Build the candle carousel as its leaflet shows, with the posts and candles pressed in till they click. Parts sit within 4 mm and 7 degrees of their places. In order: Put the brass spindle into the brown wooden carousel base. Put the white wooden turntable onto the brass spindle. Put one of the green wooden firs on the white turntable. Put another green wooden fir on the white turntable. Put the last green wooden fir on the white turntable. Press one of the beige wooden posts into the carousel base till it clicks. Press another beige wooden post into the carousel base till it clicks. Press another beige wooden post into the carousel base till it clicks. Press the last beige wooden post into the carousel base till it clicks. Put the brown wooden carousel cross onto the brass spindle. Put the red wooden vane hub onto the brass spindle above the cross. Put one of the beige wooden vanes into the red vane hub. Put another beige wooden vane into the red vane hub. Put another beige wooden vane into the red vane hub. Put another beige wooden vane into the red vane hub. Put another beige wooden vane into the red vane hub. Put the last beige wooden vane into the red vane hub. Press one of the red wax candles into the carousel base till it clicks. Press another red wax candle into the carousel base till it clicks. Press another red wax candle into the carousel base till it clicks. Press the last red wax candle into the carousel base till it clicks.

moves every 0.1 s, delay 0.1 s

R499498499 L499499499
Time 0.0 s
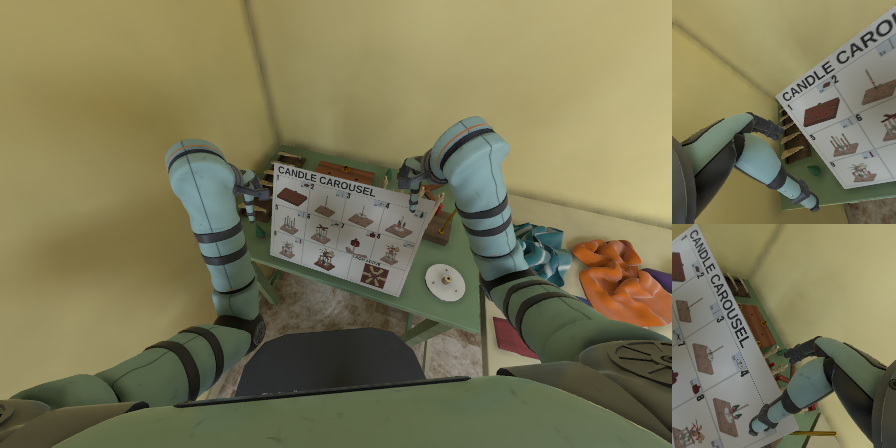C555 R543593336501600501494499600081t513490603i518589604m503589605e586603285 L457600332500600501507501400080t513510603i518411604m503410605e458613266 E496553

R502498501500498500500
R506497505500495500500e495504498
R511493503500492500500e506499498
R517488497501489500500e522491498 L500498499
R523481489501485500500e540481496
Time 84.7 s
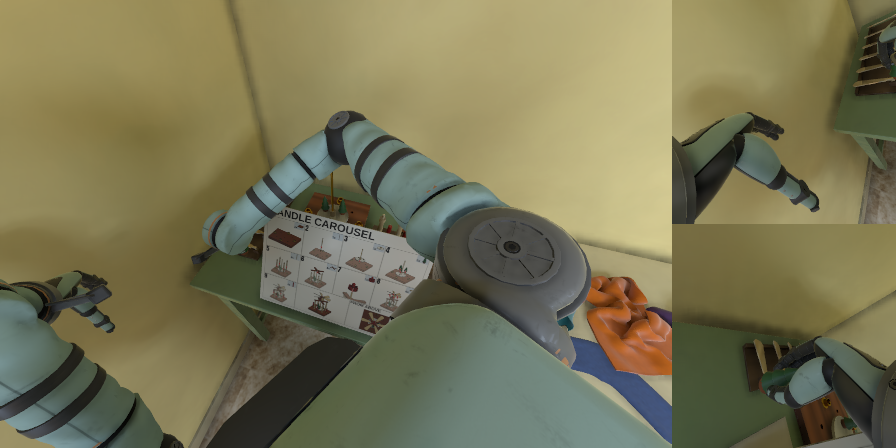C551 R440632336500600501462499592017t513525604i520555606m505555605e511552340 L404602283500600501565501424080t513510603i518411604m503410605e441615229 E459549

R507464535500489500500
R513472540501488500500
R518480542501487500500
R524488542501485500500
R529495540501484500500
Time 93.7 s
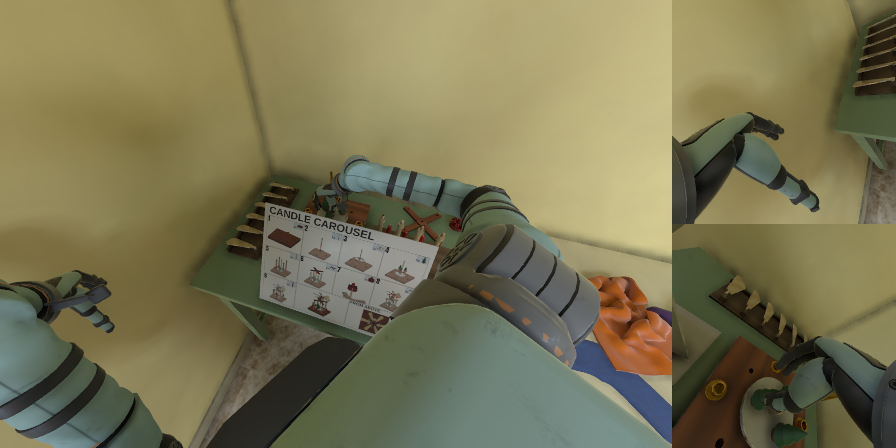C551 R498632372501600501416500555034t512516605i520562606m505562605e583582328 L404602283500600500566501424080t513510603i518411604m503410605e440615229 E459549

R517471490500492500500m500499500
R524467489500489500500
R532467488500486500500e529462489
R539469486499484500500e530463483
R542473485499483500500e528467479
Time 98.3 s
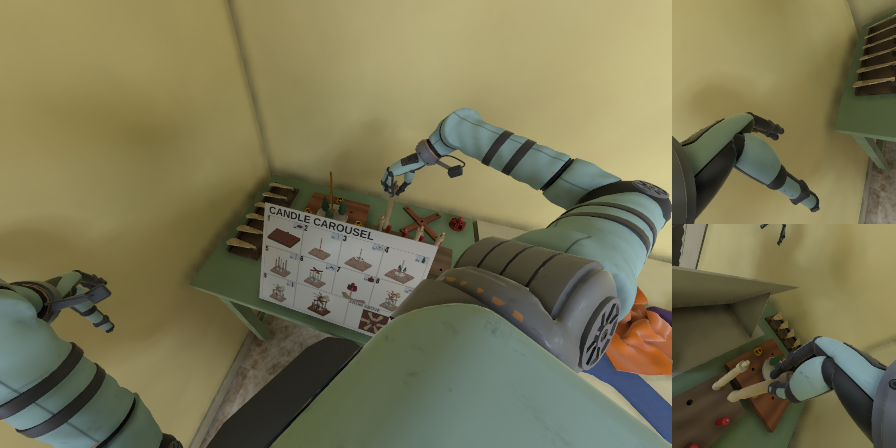C551 R545603363498600500401498510005t513530605i520544606m505550606e611559307 L404602283500600500566501424080t513510603i518411604m503410605e439615229 E459549

R470509541501512502500
R469517537502509501500
R469522533502506501500
R473523527
R479522521
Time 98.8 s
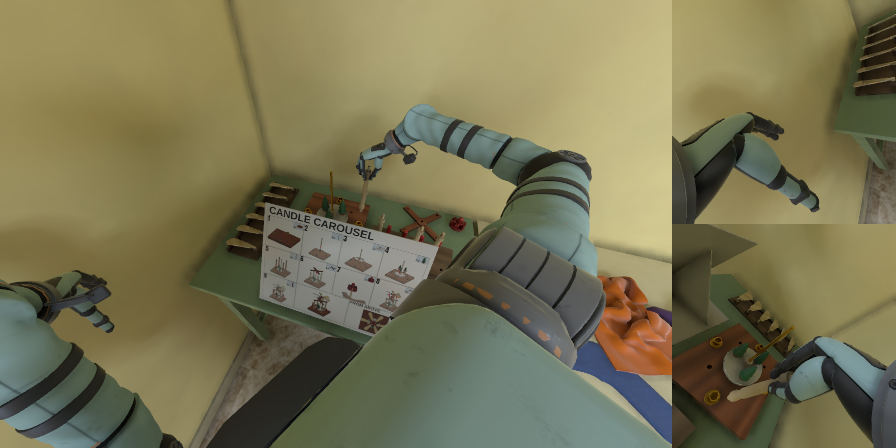C551 R528610387497600500405497531005t513530605i520544606m505550606e596561325 L404602283500600500566501424080t513510603i518411604m503410605e440615229 E459549

R485518513502500500500
R490513507
R495507502
hold
hold
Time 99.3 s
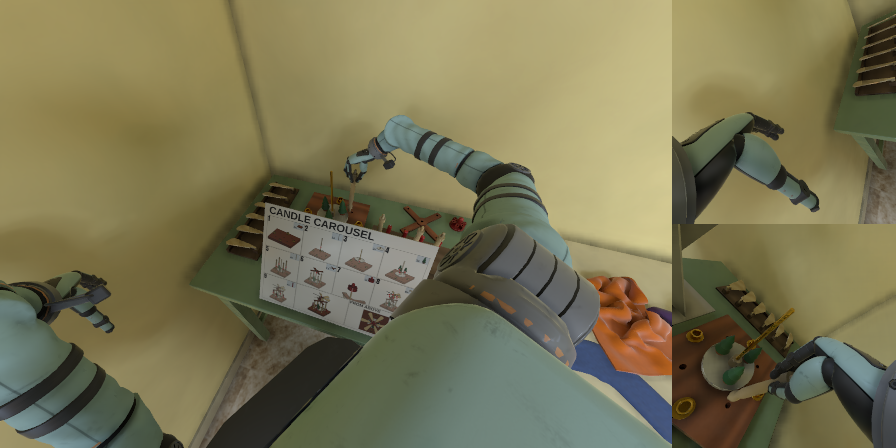C551 R521619395496600501405496532005t513530605i520544606m505550606e587570330 L404602283500600500566501424080t513510603i518411604m503410605e440615228 E459549

Rt499502499
hold
hold
hold
hold
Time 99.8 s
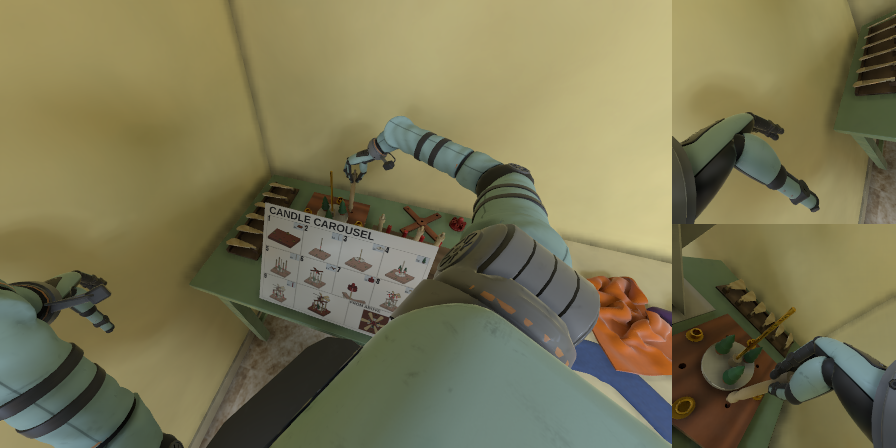C551 R521619395496600502405496532005t513529604i520544606m505550606e587571330 L404602283500600500566501424080t513510603i518411604m503410605e440615228 E459549

hold
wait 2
R501499498503500499500
R502500496505500498500
R502502496505500498500
R502504497504500498500
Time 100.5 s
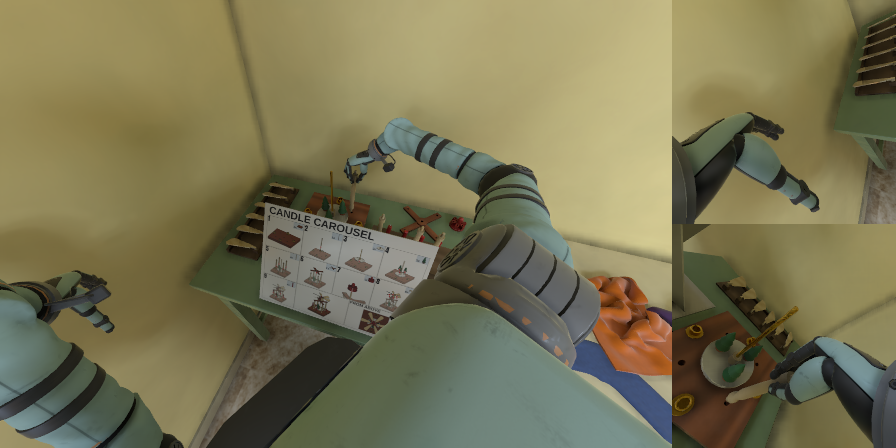C551 R521620394498600505405496532005t513529604i520544606m505550606e588570329 L404602283500600500566500424080t513510603i518411604m503410605e440615228 E459549

R501505498
R500505499
R500506499
R500505499
R500503499
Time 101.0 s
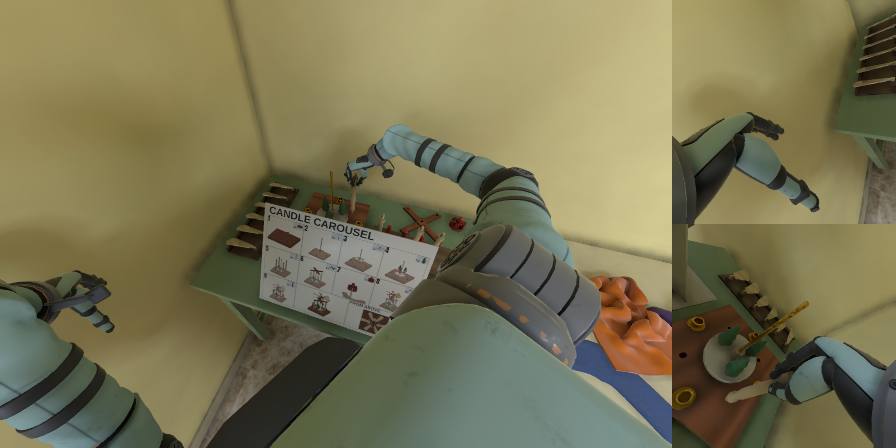C551 R522623394500600509405497531005t512529604i520544606m505550606e589572328 L404602283500600500566501424080t513510603i518411604m503410605e440615229 E459549

hold
hold
hold
hold
R500495498
R500492498
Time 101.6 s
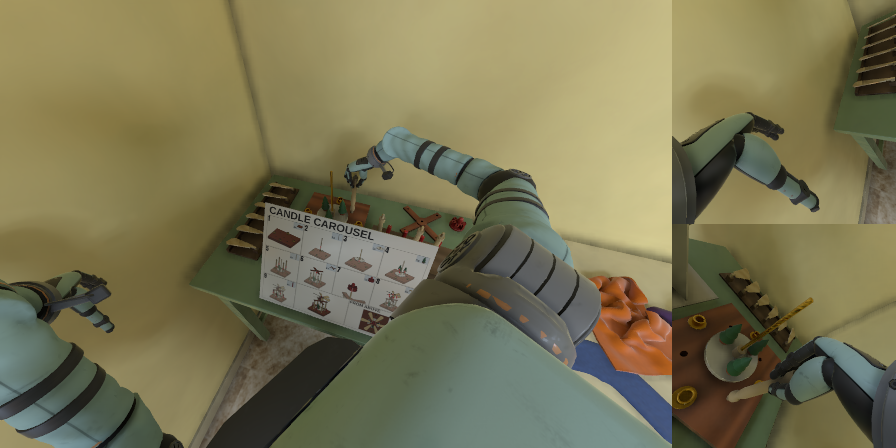C551 R522624394500600509405497531005t512529604i520544606m505550606e588573328 L404602283500600500566501424080t513510603i518411604m503410605e440615229 E459549

R500491498
R500492498
hold
R500497499
hold
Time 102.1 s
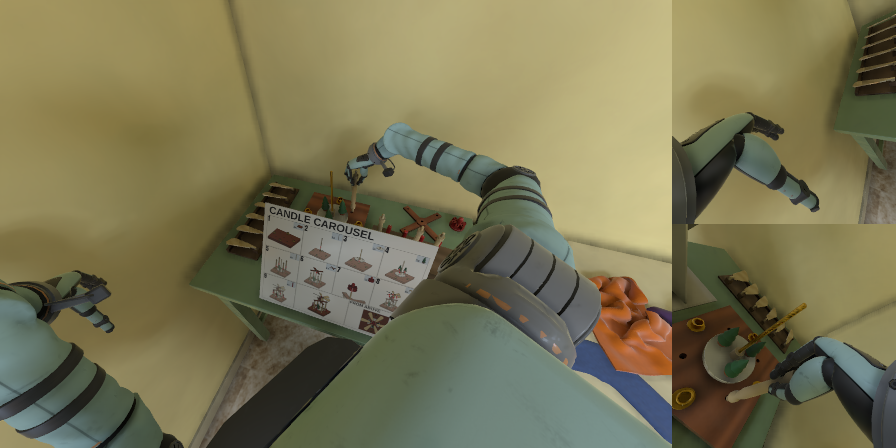C551 R522622394500600509405497531005t512529604i520544606m505550606e589571328 L404602283500600500566501424080t513510603i518411604m503410605e440615229 E459549

hold
hold
hold
hold
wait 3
R499501497501500500500t501502500i499499499m500498499
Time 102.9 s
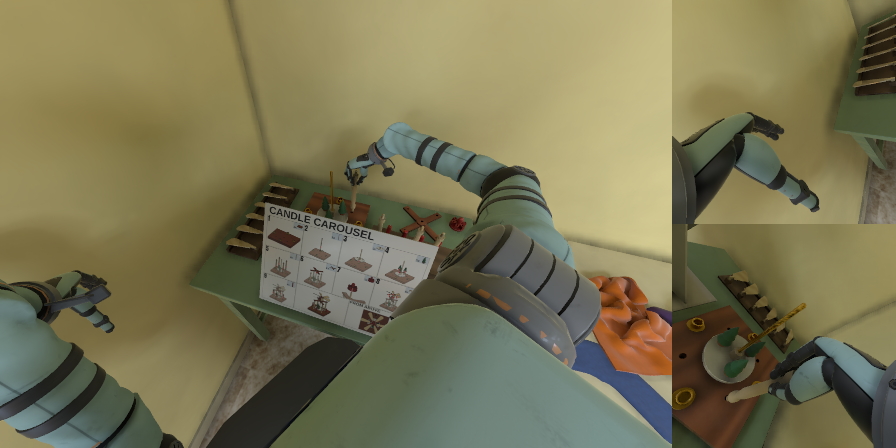C551 R522622394500600509405497531005t512529604i520544606m505550606e589571328 L404602283500600500566501424080t513510603i518411604m503410605e440615229 E459549

R498504497502500501500
R499505497502500501500
R500506498
R500506498
R500505499
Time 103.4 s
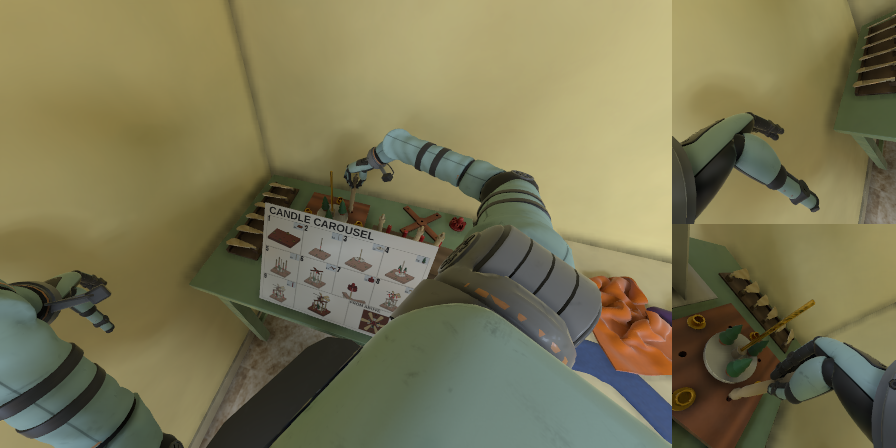C551 R521625394499599511405495531005t513529605i519543605m505550606e589573327 L404602283500600500566501424080t513510603i518411604m503410605e440615229 E459549

R500503499
Rt499503499i500499500m500498499
hold
hold
Rt500504500i501499500m500496500
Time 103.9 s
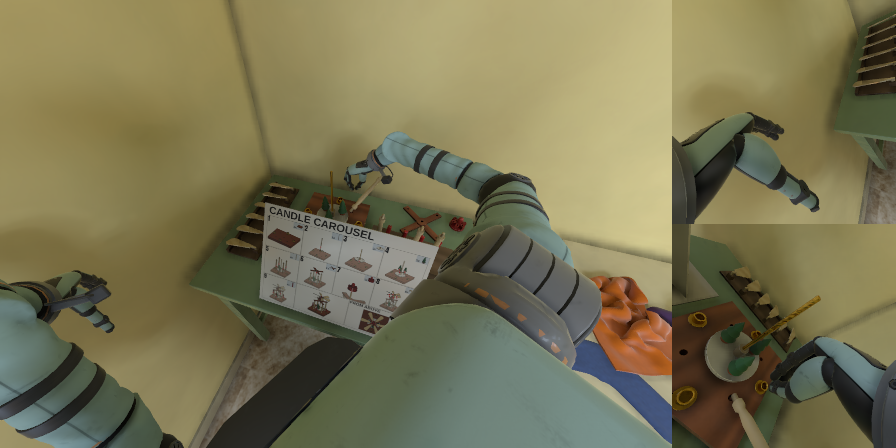C551 R521627394499599511405495531001t513532604i519543605m505548605e589574327 L404602283500600500566501424080t513510603i518411604m503410605e440615229 E459549

hold
Rm500496500
Rt500501500m500501500
Rt500501500i499498500m500501500
Rm500501500
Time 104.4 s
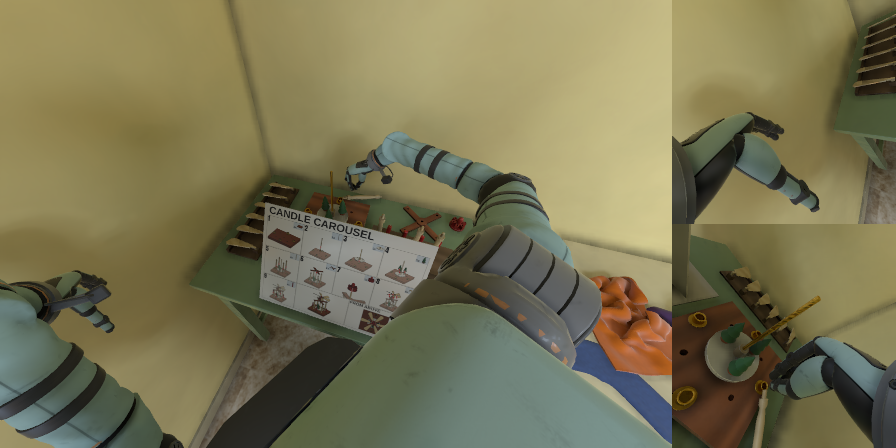C551 R521627394499599511405495531000t513534604i521543605m505545605e589574327 L404602283500600500566501424080t513510603i518411604m503410605e440615229 E459549

Rm500499500
Rt500502499
hold
Rm500499500
R500493498
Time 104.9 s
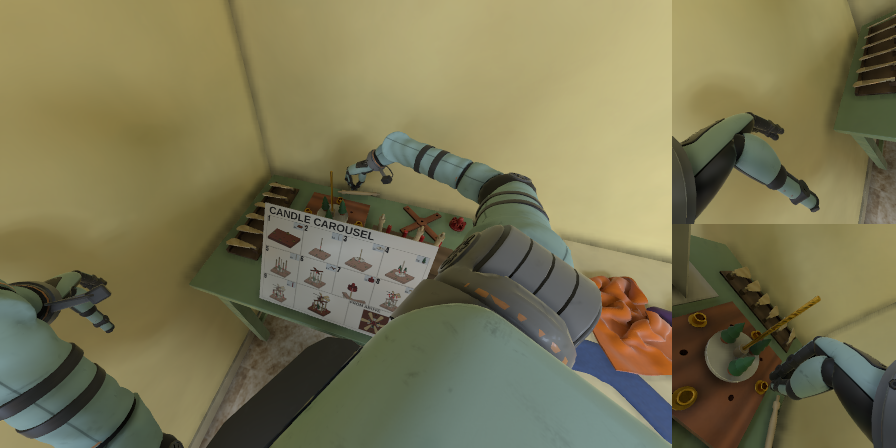C551 R521627394499599511405495531000t513534604i520542605m505544605e589574327 L404602283500600500566501424080t513510603i518411604m503410605e440615229 E459549

R500488498
R500486498
R500487499
R500492499
hold
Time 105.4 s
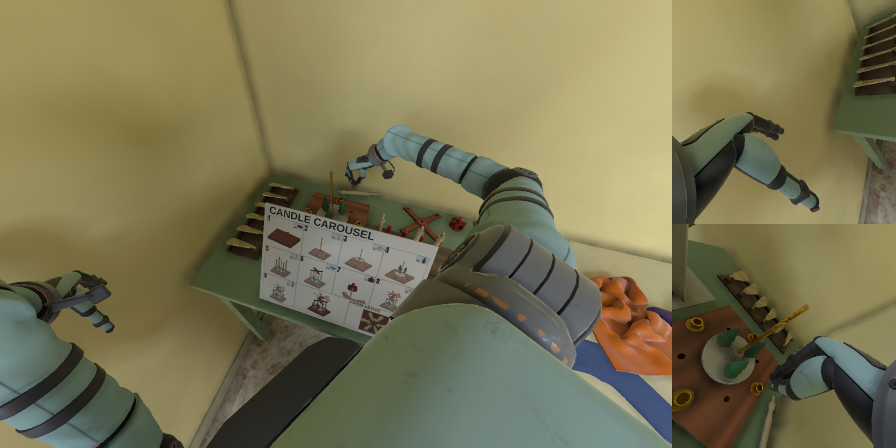C551 R521622394499599511405495531000t513534604i520542605m505544605e590571328 L404602283500600500566501424080t513510603i518411604m503410605e440615229 E459549

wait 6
Rt500501500i500501500m500501500
Rt500494501i501507501m500508501
Rt500487500i501514501m500514500
Rt500485500i501519501m500515500
Ri500514499
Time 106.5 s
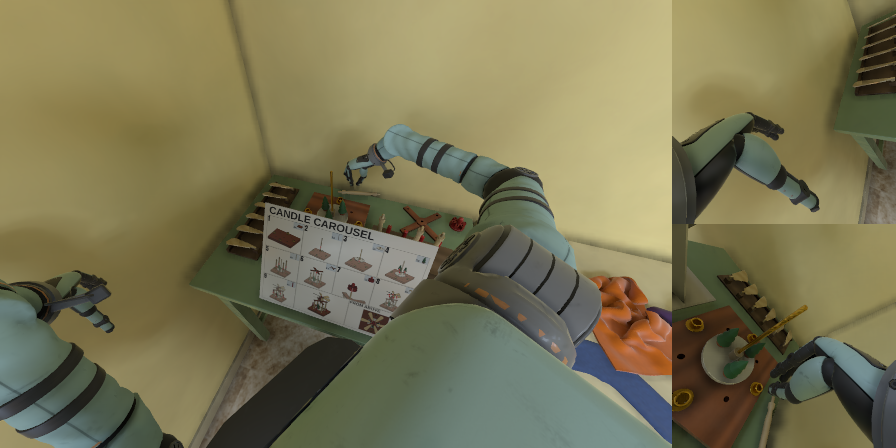C551 R521622394499599511405495531013t512526605i520549607m505554605e590571328 L404602283500600500566501424080t513510603i518411604m503410605e440615229 E459549

hold
hold
hold
hold
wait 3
R499500498 L500501499e491503496
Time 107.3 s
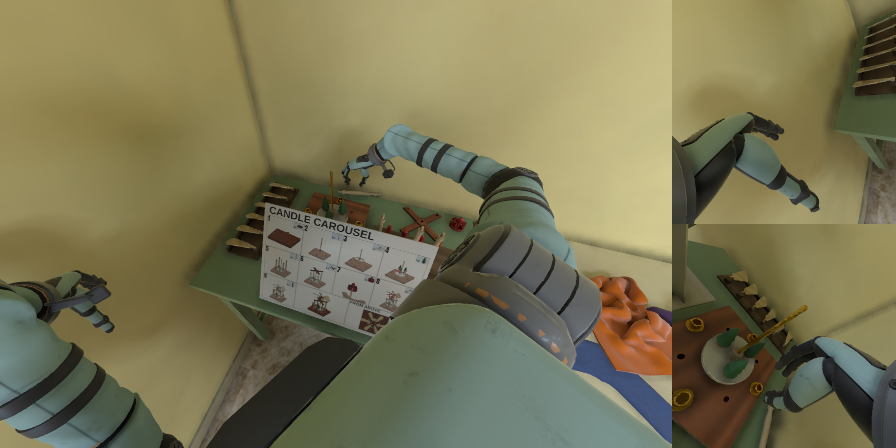C551 R521622394499599511405495531030t512518605i520560606m505561605e590571328 L404602283500600500566501424080t513510603i518411604m503410605e440615229 E459549

R499507498e499511501 L500509499e475510488
R499515499e499519501 L499517498e476518490
R499518499e500521501 L499520498e491522500
R500516499e501518501 L499516499e501520507
R501508499e501511500 L501507499e497512504
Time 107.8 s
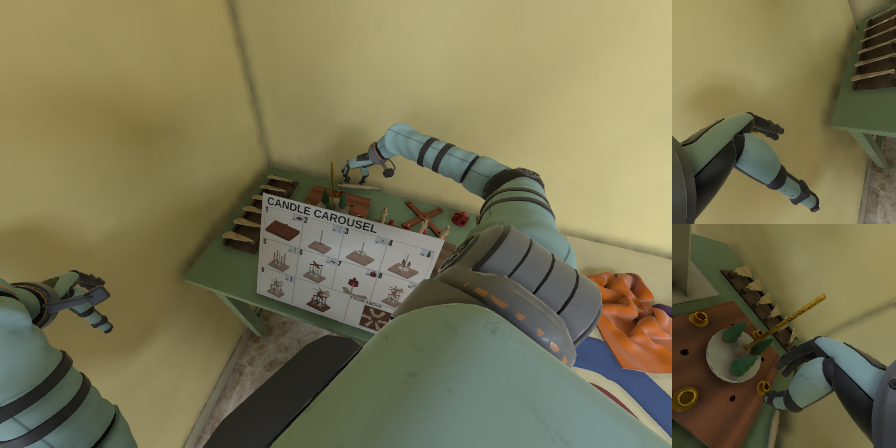C551 R523621392499599511405495531030t512518605i520560606m505561605e592570326 L406602281500600500565500424080t513510603i518411604m503410605e434614223 E459549

Le492502498
hold
R500497497
hold
hold
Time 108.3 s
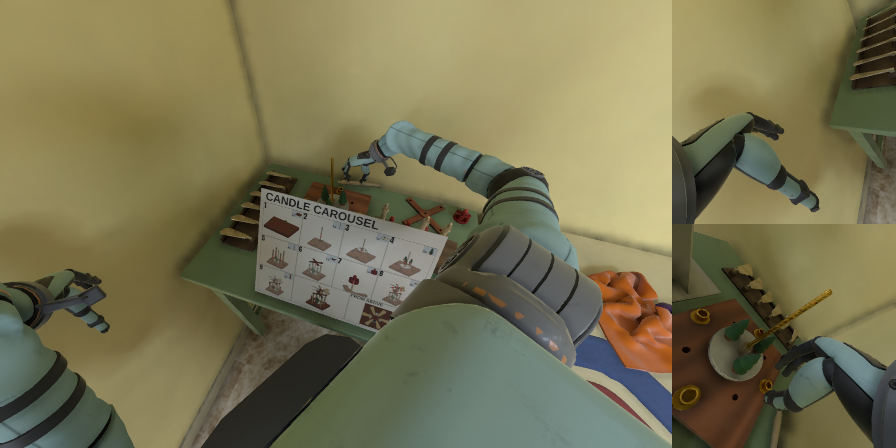C552 R524620391499599511405495531030t512518605i520560606m505561605e592570325 L406601281500600501565501424080t513510603i518411604m503410605e433615223 E459549

Re500494502
Re501480505
Re500470508
Re498469508
Re496472507
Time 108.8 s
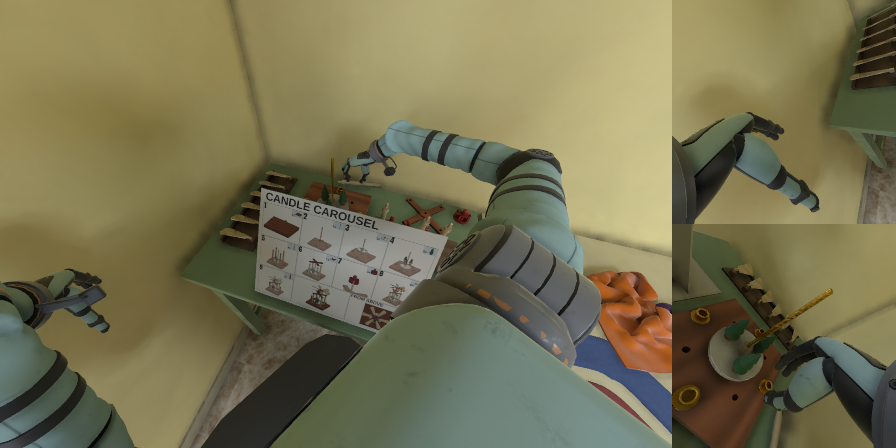C552 R524620391499599511405495531030t512518605i520560606m505561605e593562327 L406601280500600500565501424080t513510603i518411604m503410605e433615223 E459549

Re494475507
Re493480507
Re493482505 Le497499499
Re493482506
Re493486505
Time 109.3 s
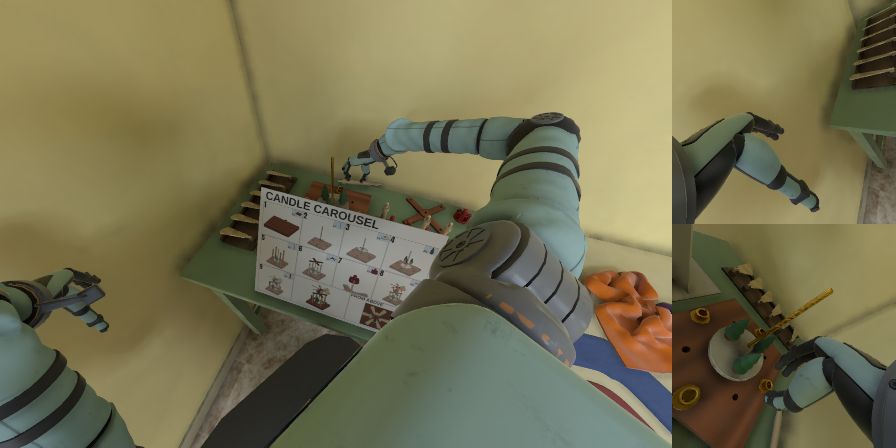C552 R524620391499599511405495531030t512518605i520560606m505561605e590548330 L406601281500600500566501424080t513510603i518411604m503410605e433615223 E459549

Le499500500
Re496497502
hold
hold
hold
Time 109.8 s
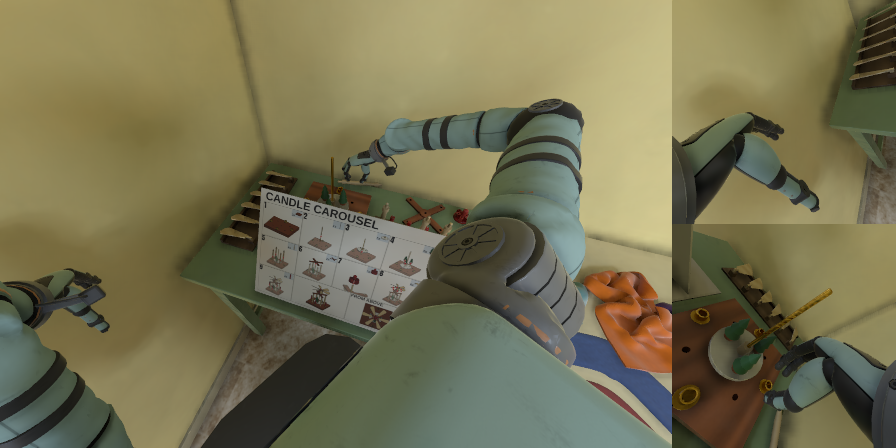C552 R524620391499599511405495531030t512518605i520560606m505561605e588543331 L406601281500600500565501424080t513510603i518411604m503410605e433615222 E459549

R494494505500503501500
R487491513499507501500
R479490518499511502500
R473489522498514503500
R471487523498515504500
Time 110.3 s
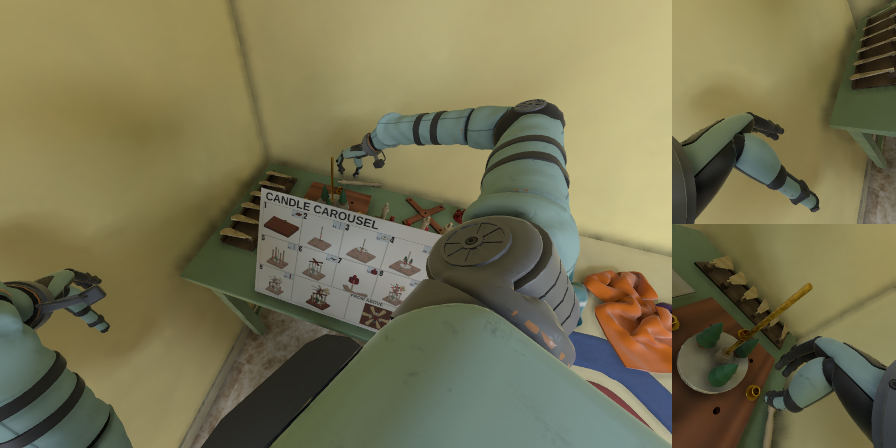C552 R517617398497600509410494543030t512518605i520560606m505561605e584545334 L406601281500600500565501424080t513510603i518411604m503410605e432615222 E459549

R471487523499517504500
R473488523499518504500
R476488521500517505500
R479489520500517505500
R483490519500517504500
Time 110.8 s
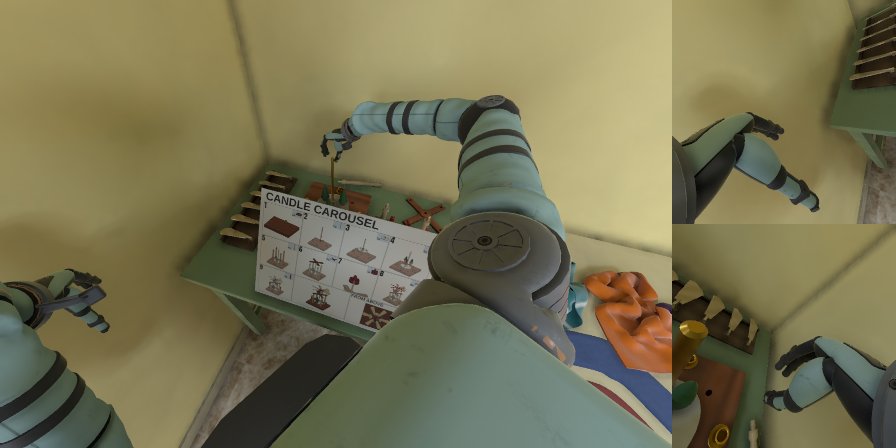C552 R502612411492599507429489569030t512518605i520560606m505561605e571547341 L406601280500600500565501424080t513510603i518411604m503410605e433615222 E459549

R487491517500517504500e480496506
R491492515501518505500e483495505
R496493512501518505500e488496503
R500496510501517505500
R505501509501517504500
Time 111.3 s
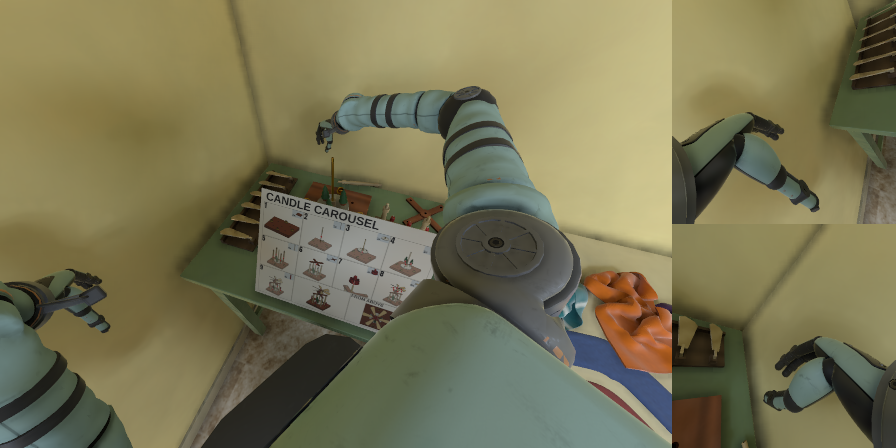C552 R497609420486598510456485589030t512518605i520560606m505561605e562545344 L406601280500600500565501424080t513510603i518411604m503410605e433615222 E459549

R510505507502517504500
R514511505502517504500
R517517504502516504500
R519523501502514504500
R521529499502513504500
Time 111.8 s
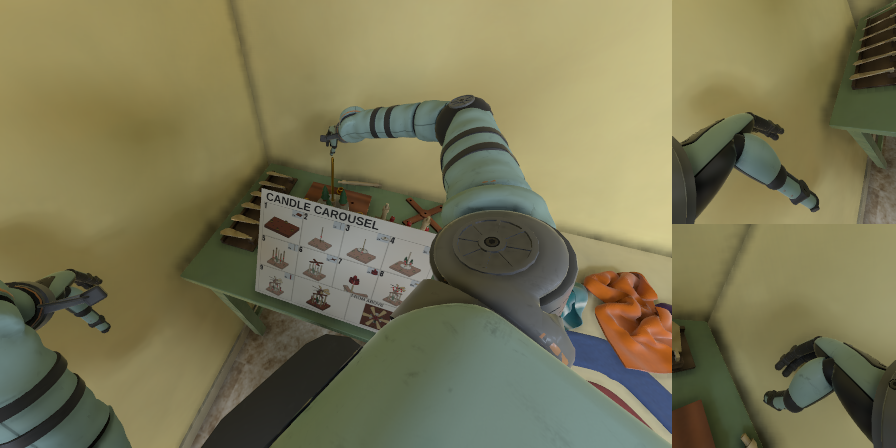C552 R503614425483597517484480597030t512518605i520560606m505561605e562548344 L406601281500600500565501424080t513510603i518411604m503410605e433615222 E459549

R522536498502511503500
R522540498501509502500
R518537498501507501500e497524498
R513531497501504501500e496521498
R508522497e496517498
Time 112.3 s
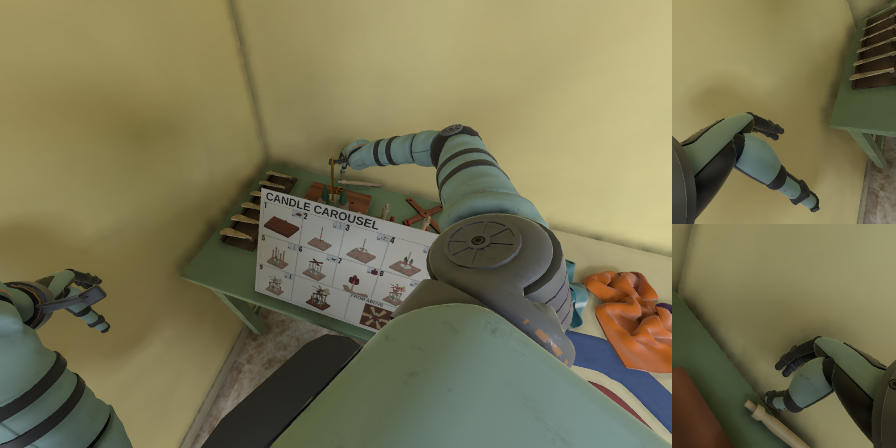C552 R515636425482596523504478597030t512518605i520560606m505561605e564560342 L406601280500600500565501424080t513510603i518411604m503410605e433615222 E459549

R505513498e496511499
R502506498
hold
L500498499
hold
hold
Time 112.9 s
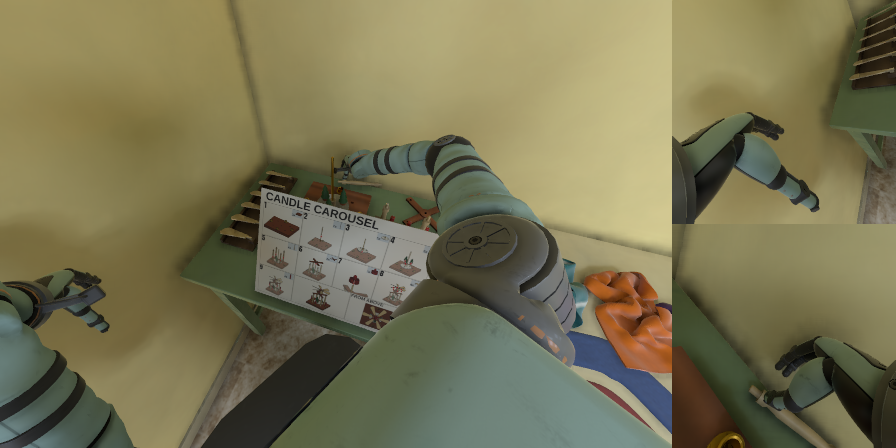C552 R517642424481596523505478597030t512518605i520560606m505561605e563565342 L406601280500600500565501424080t513510603i518411604m503410605e433615223 E459549

R501503498t500502500i500498500m500498500
R501508498501501500500t501505499i499496499
R501510499t500502500i500499500
R501510499501501500500
R500510498502501500500i500501500
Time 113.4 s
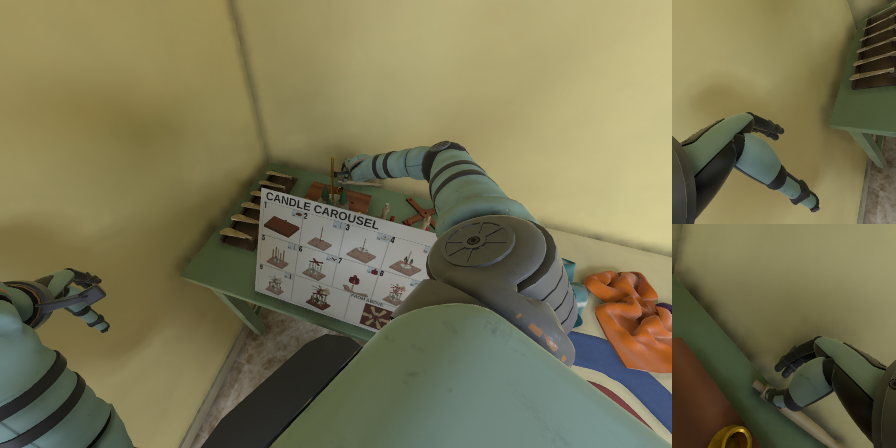C552 R518646425482595524506477597025t513521604i520558605m505559605e562568341 L406601281500600500565501424080t513510603i518411604m503410605e433615223 E459549

R501510498
R500508498
R500506499
R500503499
hold
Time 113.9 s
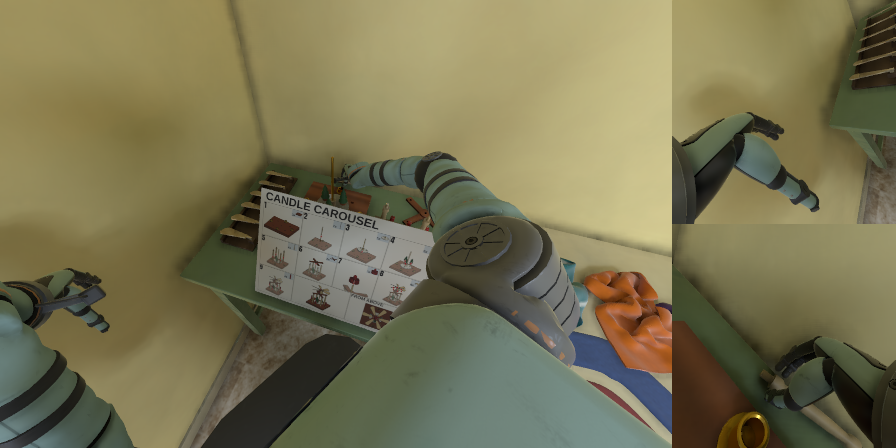C552 R518652425482595525507476597026t512520605i520559605m505559605e560573340 L406601280500600500565501424080t513510603i518411604m503410605e433615223 E459549

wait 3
Rt500503500i500497500m500498500
Rt500505500i500495500m500495500
Rt500505500i500495500
Rt500505500i500495500m500495500
Rt500505500i500495500m500495500
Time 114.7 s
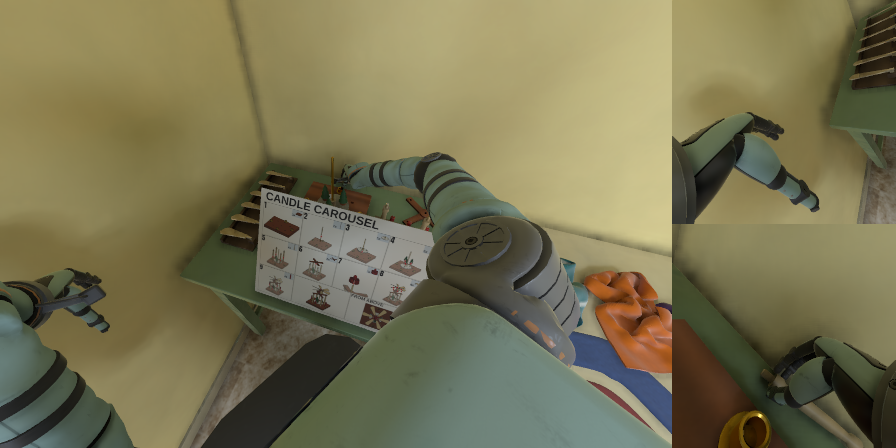C552 R518652425482595525507475597017t513525605i520554605m505555605e560574340 L406601280500600500565501424080t513510603i518411604m503410605e433615223 E459549

Rt500499500i500495500m501500500
Rt500504499i500499499m500499499
Rt501508497i499498498m500497498
Rt501508498i499499499m500498499
Rt501506499i500498500m500497500
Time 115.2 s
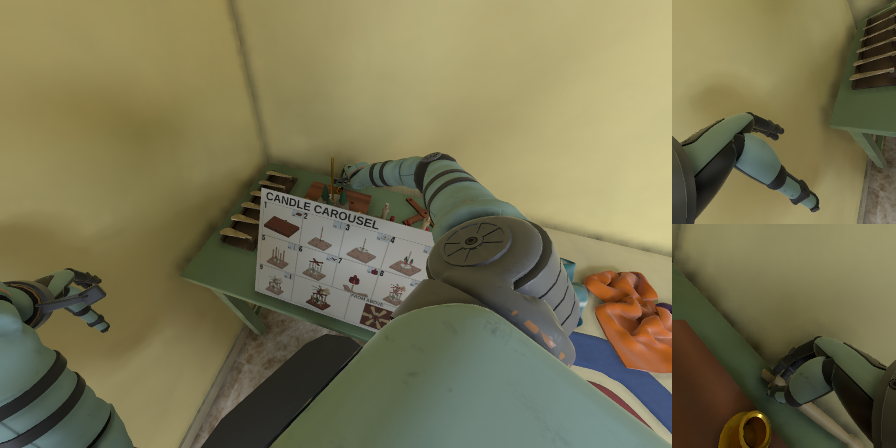C552 R518652425482595525507475597014t513526604i520552605m505554605e560574340 L406601281500600500565501424080t513510603i518411604m503410605e433615223 E459549

Ri500497500m500497499
Rt500504499
R500498498
hold
hold
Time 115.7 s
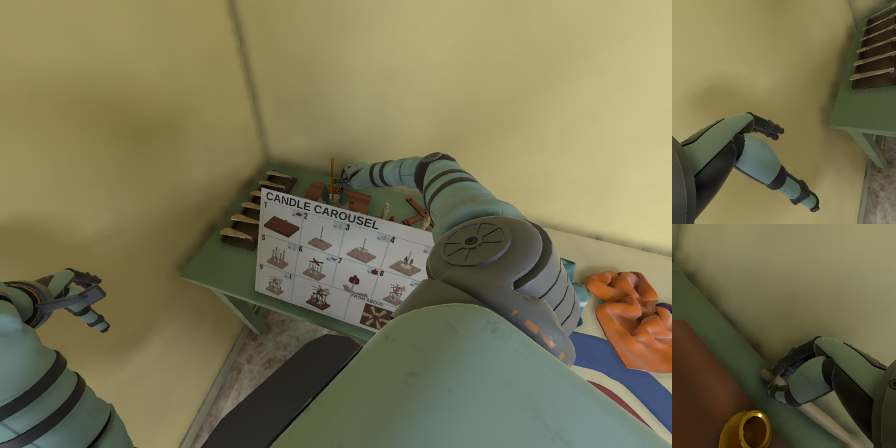C552 R518652425482595525507475597014t513526605i520552606m506553605e560574340 L406601281500600500565501424080t513510603i518411604m503410605e433615223 E459549

R500497498500501499500
R500496498
R500494498
R500494498500501499500
R500495498
R500495497500501499500
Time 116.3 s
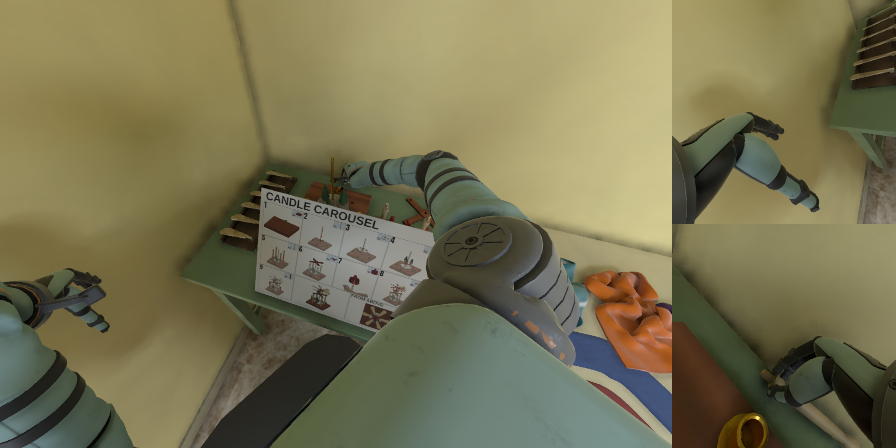C552 R518650424484595526508475597014t512526605i520552606m506553605e560573340 L406601280500600500565501424080t513510603i518411604m503410605e433615223 E459549

R499495498t501504499
R499495498
R500496498t500502499i500499499m500499500
Rt500501501i500496500m500497501
hold
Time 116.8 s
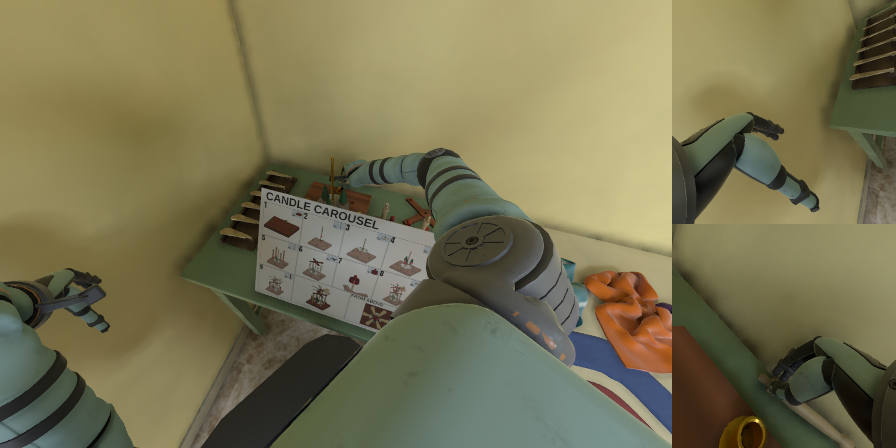C552 R518649424485595526509476597006t513532603i520549605m506551604e561572341 L406601281500600500565501424080t513510603i518411604m503410605e433615223 E459549

Rm500496501
Rt500503500i500496500m500495500
Rt500504500i500496500m500495500
Ri500496500m500501500
Rt500501500i500499500m500499499
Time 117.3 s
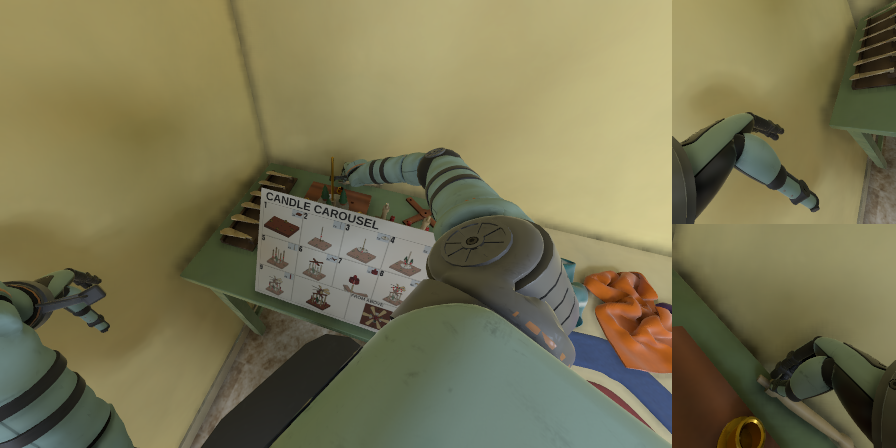C552 R518649424485595526509475597000t513534604i520544605m506546606e561571341 L406601281500600500565501424080t513510603i518411604m503410605e433615223 E459549

Rm500498499
Rt500497500i500504500m500501500
Rt500491500i500510500m500508500
Rt500487500i500513500m500512500
Rt500488500i500512500m500510500
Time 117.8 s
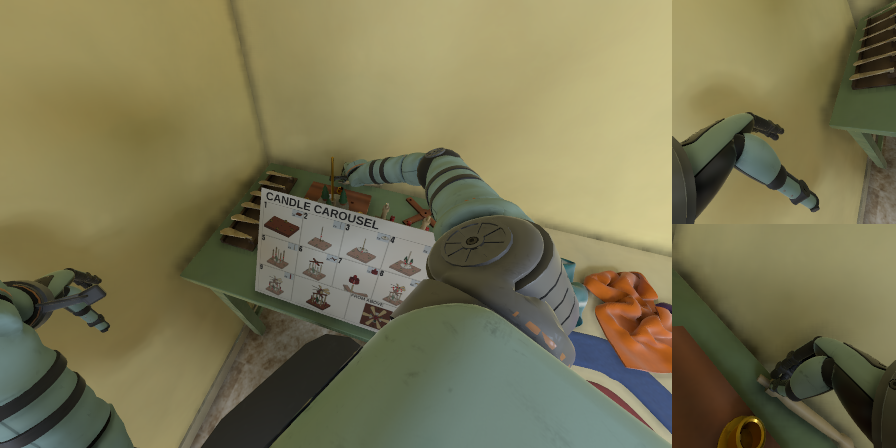C552 R518649424485595525508476597003t513532604i520547605m506548605e561572341 L406601281500600500565501424080t513510603i518411604m503410605e433615223 E459549

hold
hold
Rt500499500
hold
R500500499
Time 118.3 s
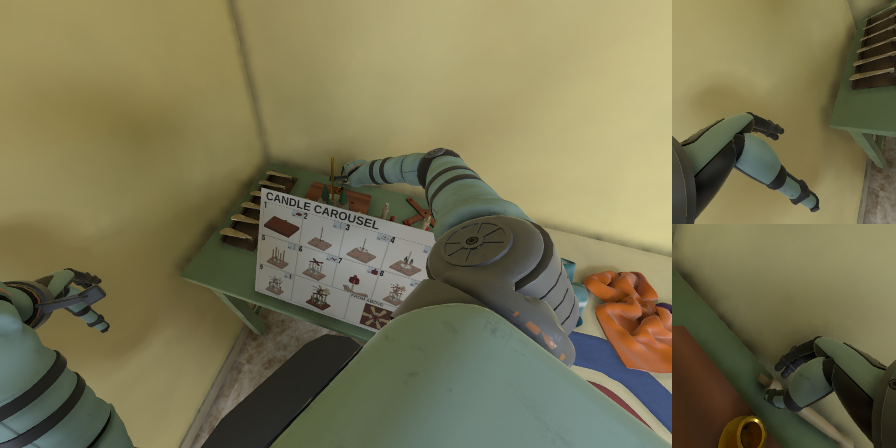C552 R518649424485595526508476597026t513520604i520559605m506558605e561572341 L406601281500600500565501424080t513510603i518411604m503410605e433615223 E459549

R501502499500498501500
R501503499
R501503498500498501500
R501503498501497502500
R501502498501497502500
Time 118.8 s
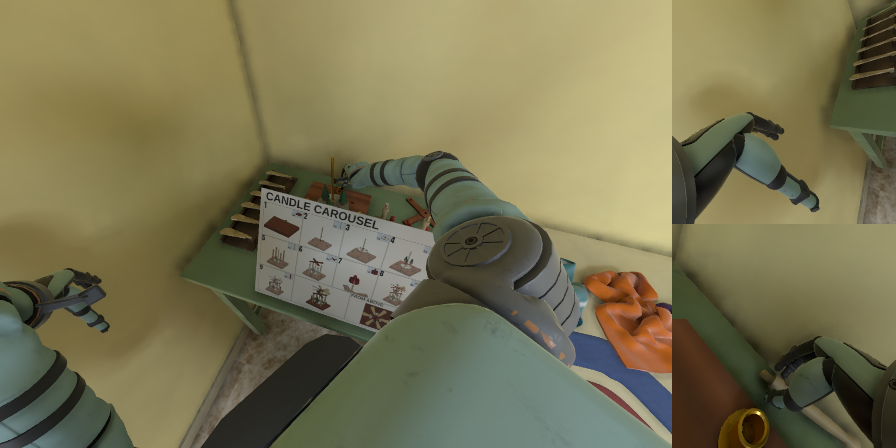C552 R518651424482595525506476597026t513520604i520559605m506558605e560573340 L406601280500600500565501424080t513510603i518411604m503410605e433615223 E459549

R500500498499498501500
R500499497497498501500
R500499497497498501500t499499500
R501499497497498501500
R501499497497498501500
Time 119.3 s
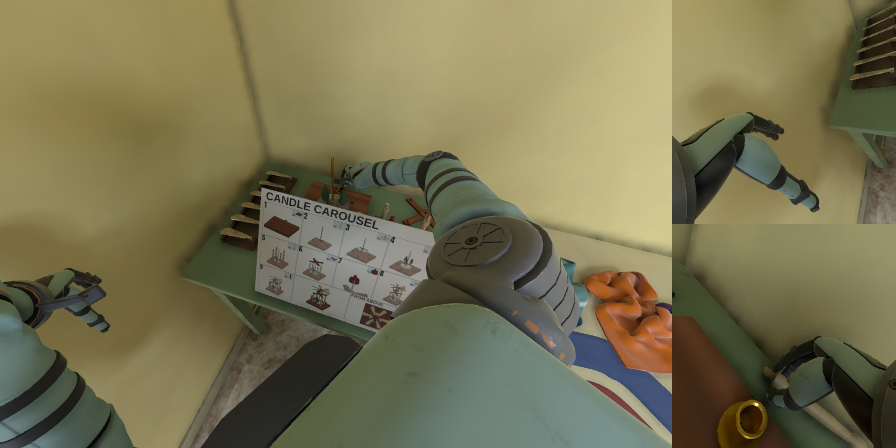C552 R518652423479595521502479598024t513522604i520559605m506558605e561573340 L406601281500600500565501424080t513510603i518411604m503410605e433615223 E459549

R501499497497498501500t499497501
R501499497497498501500t499496501
R501499497497498500500
R500499496497498500500t499495501
R500499497497498501500
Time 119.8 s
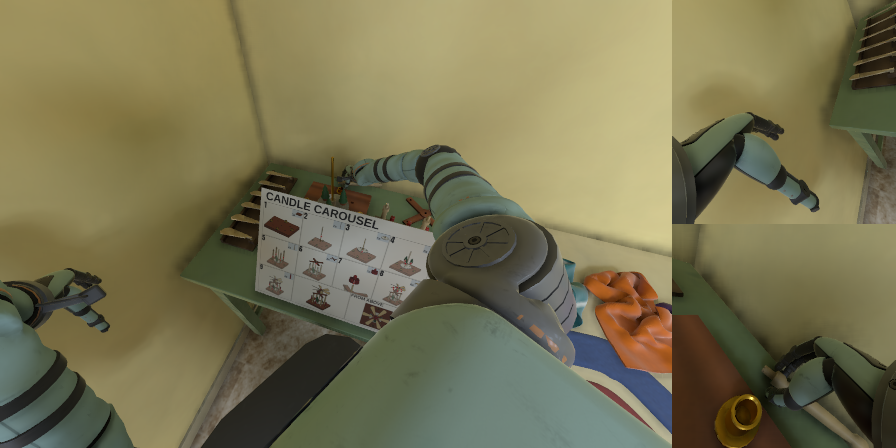C552 R518653422477596514499485599024t513522604i520559605m506558605e559570342 L406601281500600500565501424080t513510603i518411604m503410605e433615223 E459549

Rt499494501
hold
Rt498494501
hold
Rt499504500i500494500m500495500
Rt500505500
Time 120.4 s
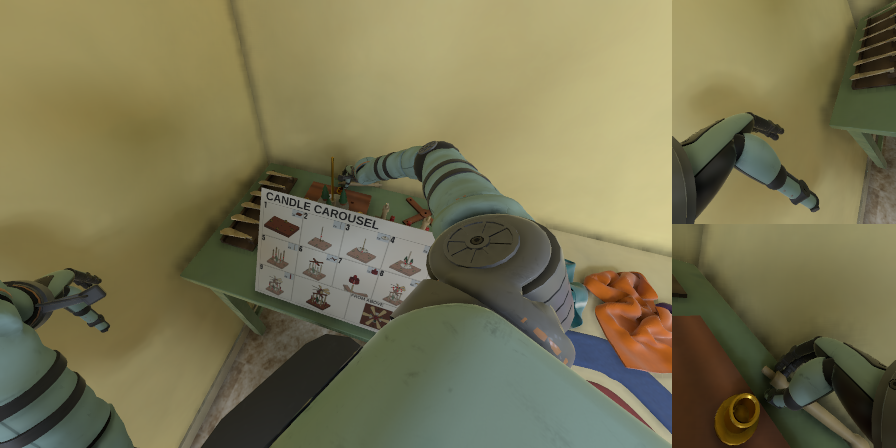C552 R519652422476596512497487599025t513520605i520558605m506558605e558568342 L406601281500600500565501424080t513510603i518411604m503410605e433615223 E459549

R499500498t500506500i500494500m500495500
Rt500506500i500494500m500495500
Rt500501500i500498500m500494500
Rt500504499i499498499m499498499
Rt500506498i499497498
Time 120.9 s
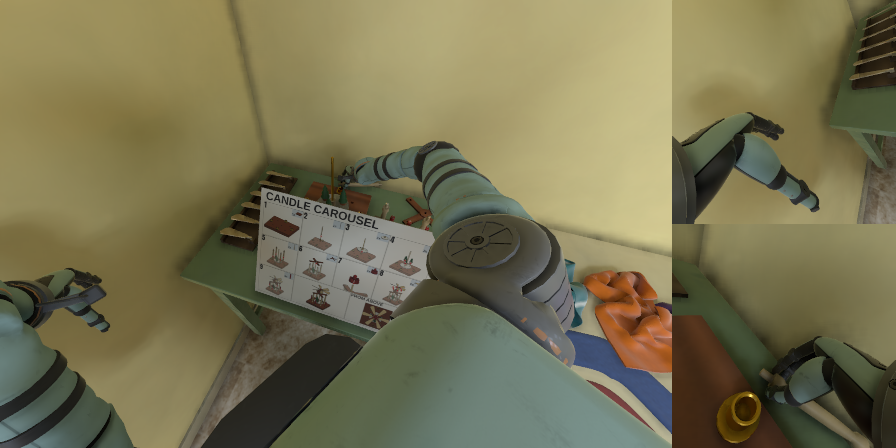C552 R518653422476596512497487599016t513524605i521552606m506552606e558568342 L406601281500600500565501424080t513510603i518411604m503410605e433615223 E459549

hold
Ri500498499
hold
hold
R500499499
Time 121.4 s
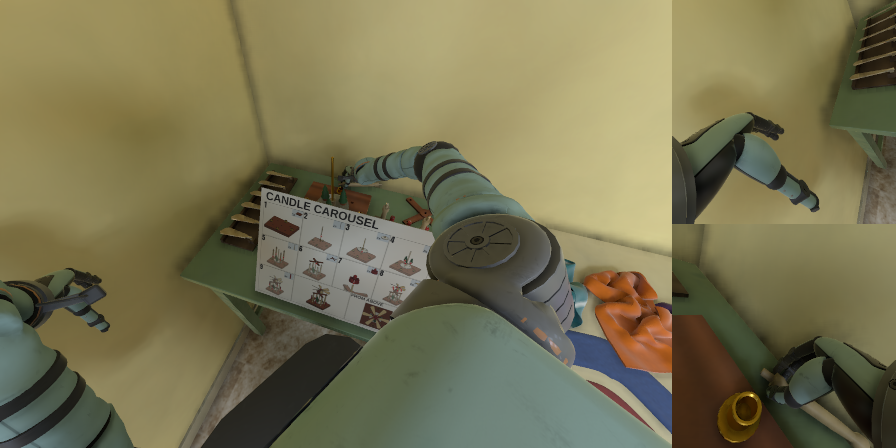C552 R518653422476596511497488599015t513525605i521552605m505553605e558568342 L406601281500600500565501424080t513510603i518411604m503410605e433615223 E459549

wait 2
R500499499500501499500
R500498499
R499497499501501498500
R500497499501501498500t500504499
R500497498500501498500
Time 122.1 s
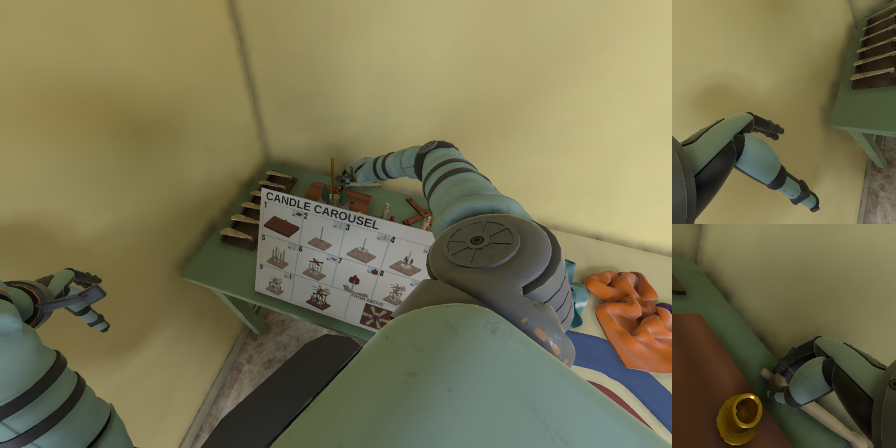C552 R519653422478597512498487599015t513525604i521552605m505553605e558568342 L406601281500600500565500424080t513510603i518411604m503410605e433615223 E459549

R499496498500502498500
hold
R500497498500501499500
R501497498500502499500
R503498497501503499500
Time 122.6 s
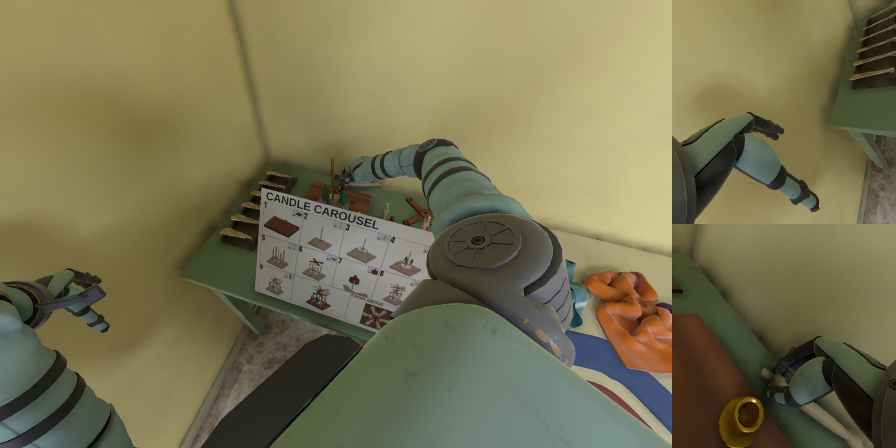C552 R519652422481597512501488599015t513525605i521552605m505553605e558567342 L406601280500600500565501424080t513510603i518411604m503410605e433615223 E459549

R503498497501504500500
R503497497500504500500
R503497497500504500500
R502497497500503500500
R501497498500502500500
